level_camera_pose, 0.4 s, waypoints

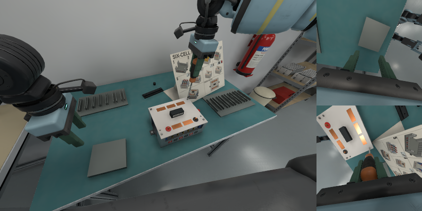R 149 221 400, -1 100 -1, -16 1 99, 29. L -232 284 152, 0 100 -1, 35 -1 -94, 52. Base. Head -9 47. Camera 476, 0 73 68, 100 0 0
R537555350499600499484501599029 L442571288500600499535499406052 B500500500 E500500

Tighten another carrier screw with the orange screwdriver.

R538555350500600499411501546000
